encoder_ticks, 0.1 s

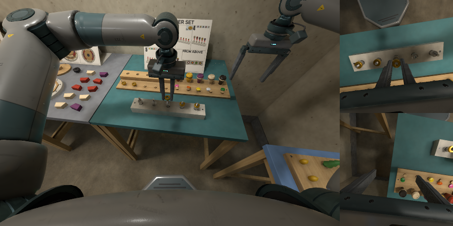R joints 111 57 -97 105 -76 97 -125, 567 -356 149, 0 1 -100, 13 99 1, 128. L joints 101 19 -89 112 -79 90 -94, 497 7 93, 0 0 -100, 13 99 0, 26. Torso joints 579. Base. Camera 129 -2 470, 59 0 -80, 0 -100 0
3309,2698,948,3240,1178,3153,626,128,3193,2261,1035,3323,1144,3074,975,26,579,0,0,2048

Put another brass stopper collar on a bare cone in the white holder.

3309,2698,948,3240,1178,3153,626,128,3188,2261,1030,3323,1137,3071,974,0,579,0,0,2048
